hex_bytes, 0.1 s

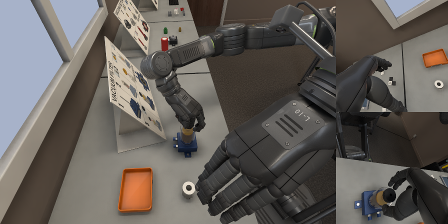R 54 472 376, 0 100 0, 83 0 -55, 45, tips 16 17 124, 24 77 125, 6 77 125, -10 40 65, -22 40 58. L 95 257 111, 0 100 0, 91 0 42, 96, tips 15 12 123, 21 -106 124, 4 -106 125, -13 -107 122, -28 -104 102. Camera 1457, -2 74 67, 100 3 0

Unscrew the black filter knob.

8097F8808806809A318808008008008008008008008008008008008008008008008058037FF800800800000800800800800800800800800800800800800800800800
